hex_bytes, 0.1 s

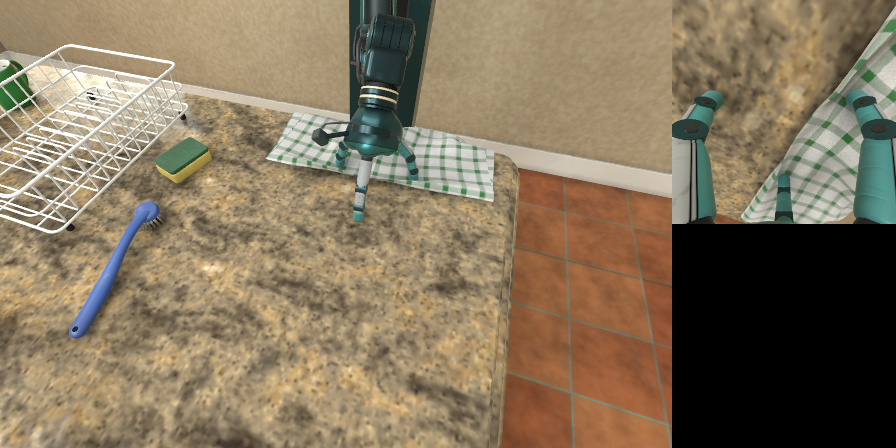R 49 482 474, -1 100 -4, 31 4 95, 148, tips 0 -84 153, 74 43 152, -74 42 152. Camera 498, -3 79 61, 100 4 0

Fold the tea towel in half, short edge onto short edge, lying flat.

7FF85B7FC7FA80C816000800800800800800800800800800
